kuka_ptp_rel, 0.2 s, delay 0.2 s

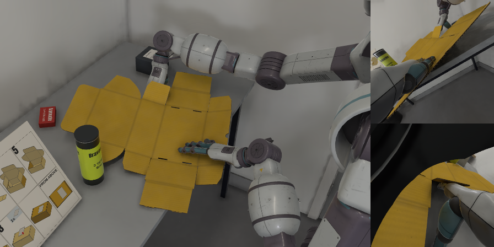R joints 75 18 -28 52 65 -93 -83, 851 -204 800, 0 -9 -100, -8 99 -9, 119, tips -2 -34 138, 38 175 122, 7 190 125. L joints 25 23 -49 128 -26 -80 55, 507 4 768, 26 -1 -96, -96 -4 -26, 37, tips 77 -126 92, 40 -178 119, 9 -190 125. Torso joints 472. Base. Camera 172 929 1810, 33 -68 -65, -88 -47 4

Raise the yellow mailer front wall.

R: PTP_REL {A1 0.19, A2 -0.07, A3 -0.01, A4 -0.32, A5 -0.02, A6 0.01, A7 -0.14}
L: GRIP(19.9)
L: SET_thumb({thumb_x -1.8, thumb_y -1.0, thumb_z -0.1})
L: SET_index({index_x -1.1, index_y -0.1, index_z 0.6})
L: SET_middle({middle_x -1.5, middle_y 0.4, middle_z -0.3})
